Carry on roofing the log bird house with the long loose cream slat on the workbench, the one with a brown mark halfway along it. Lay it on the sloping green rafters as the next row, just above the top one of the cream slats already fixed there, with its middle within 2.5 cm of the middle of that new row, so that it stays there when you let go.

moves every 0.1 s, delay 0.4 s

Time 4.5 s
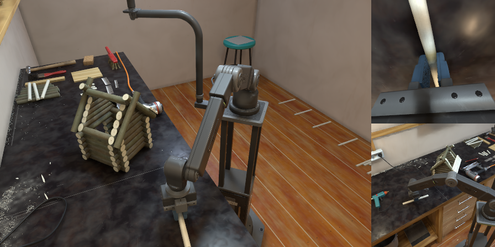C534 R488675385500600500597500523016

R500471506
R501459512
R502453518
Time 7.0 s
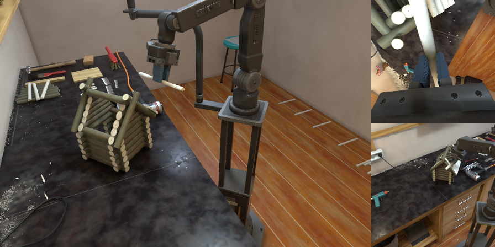C534 R470602468480594472566534567016

R456524510496490506500
R462523505497492505500
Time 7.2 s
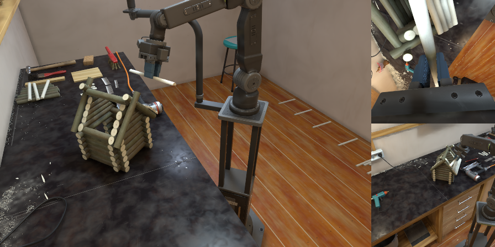C534 R461602475479593469560538570016

R473519502498494504500
R484512500
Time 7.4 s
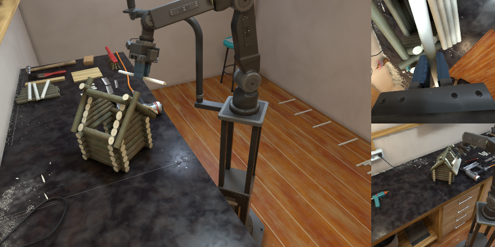C534 R451605480479591465554541574016

R494505499500499501500
R499501499
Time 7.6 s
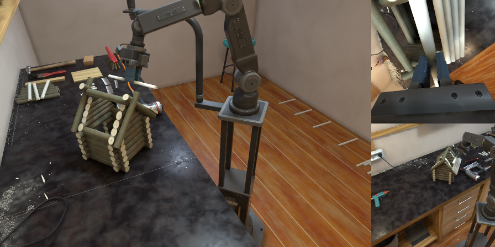C534 R440612482478589460545546576016

hold
hold
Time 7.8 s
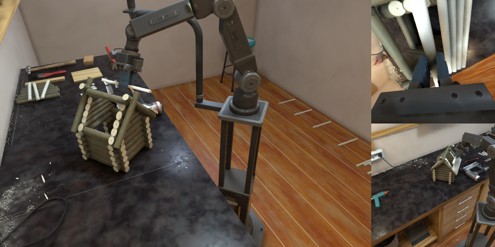C534 R436615482477588458542548577016

R499507498500499500500
R498515497
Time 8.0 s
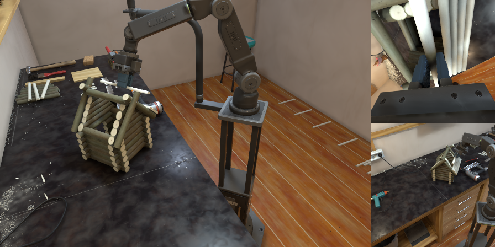C534 R436615482477588458542548577016

R498521495500499500500
R498522494
R498518495
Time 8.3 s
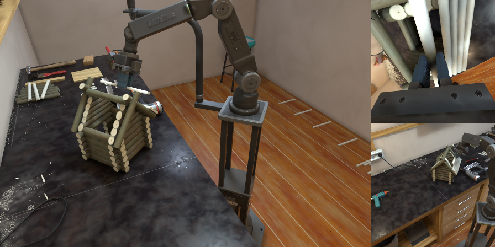C534 R435616481477588458541548578016

R498511497
R499506498
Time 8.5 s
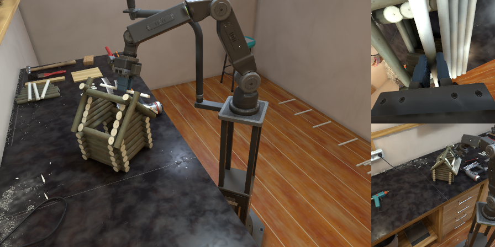C534 R435621480478588458541548578016

R500504499
R500502499
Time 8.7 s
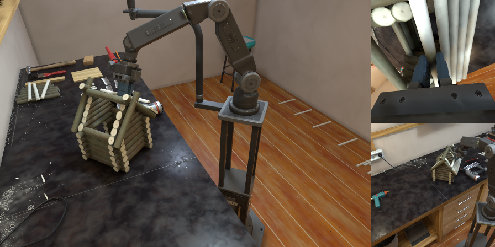C534 R434625479478588458541548578016

R500502500500500500500
hold
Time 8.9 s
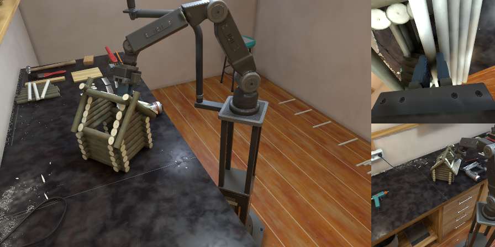C534 R434626479478588458541548578016

hold
R499501499500500500525
hold
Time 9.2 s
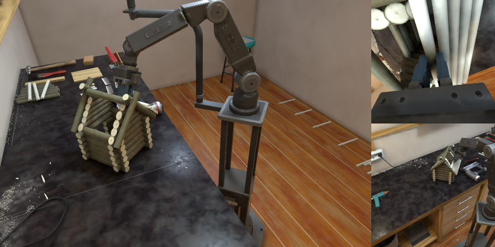C534 R434626479478588458540548578016

hold
hold
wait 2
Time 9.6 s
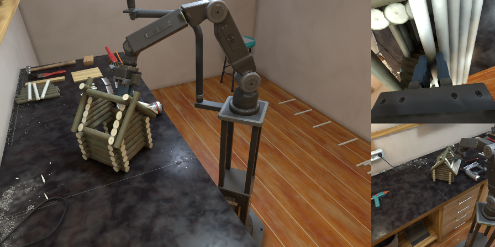C534 R434626479478588457540548578016

R501500501
R502494503
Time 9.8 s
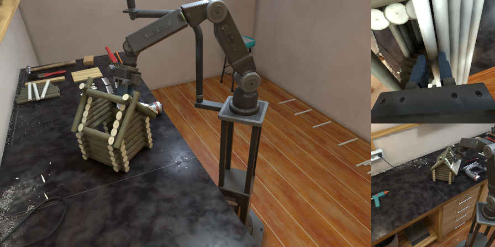C534 R434627478478588457540548578031

R503486505
R504474508
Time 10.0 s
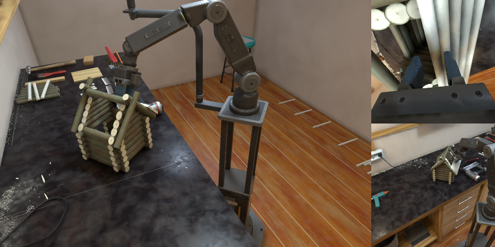C534 R434627478478588457540548578041

R504463510
R504457508
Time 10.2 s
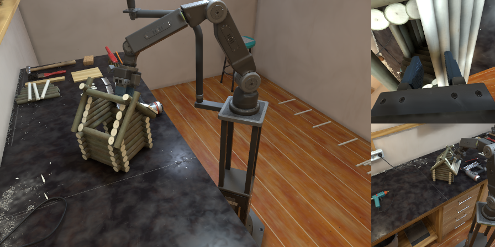C534 R434627478478588458540548578041

R504457506
R503467504
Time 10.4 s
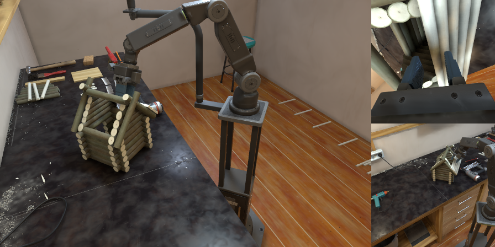C534 R435623480478588458541548578041

R501479503
R500490501
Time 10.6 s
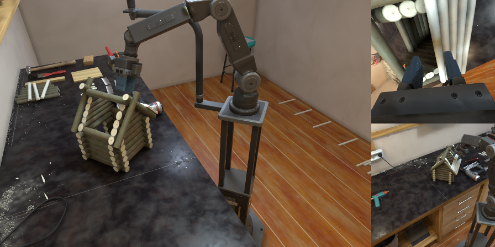C534 R436614482477588457540548578041

R500496500
hold
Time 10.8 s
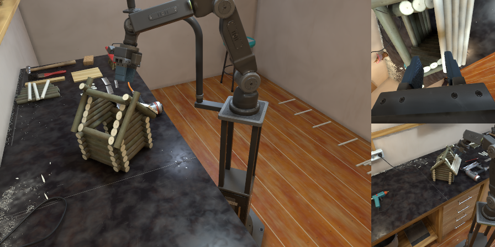C534 R437605483477588458540548578041

hold
hold
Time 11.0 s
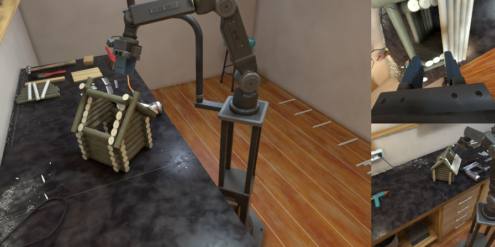C534 R437602484478588458540548578041

hold
hold
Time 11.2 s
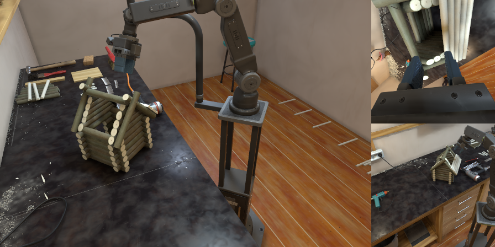C534 R437601484478588458540548578041

hold
hold
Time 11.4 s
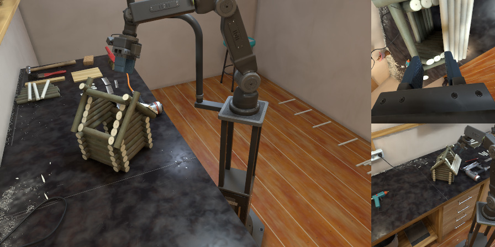C534 R437601484478588458540548578041

hold
hold
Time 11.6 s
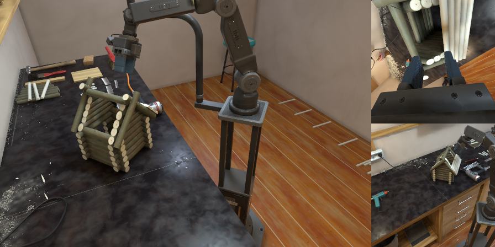C534 R437601484478588458540548578041

hold
hold
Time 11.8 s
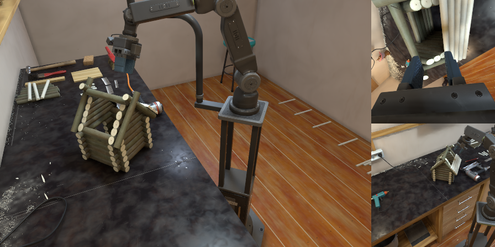C534 R437601484478588458540548578041

done
